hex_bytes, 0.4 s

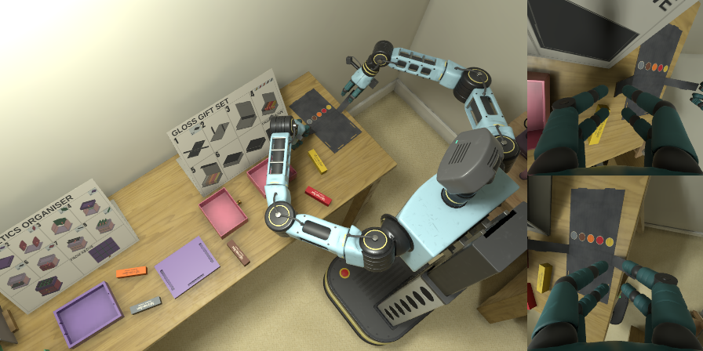R 301 1424 969, -35 93 -10, 60 31 74, 18, tips 19 -16 131, 19 17 131, -19 17 131, -19 -17 131. L 105 1431 797, 30 89 34, 58 -45 68, 17, tips 19 17 131, 19 -17 131, -19 -16 131, -19 17 132. Base. Camera 1515, -1 91 41, 100 2 0

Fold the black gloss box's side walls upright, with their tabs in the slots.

759A027B49946F39C8D848008008008008008008008008008008008008007AD7E579D74E91DD86800800800800800800800800800800800800800800800
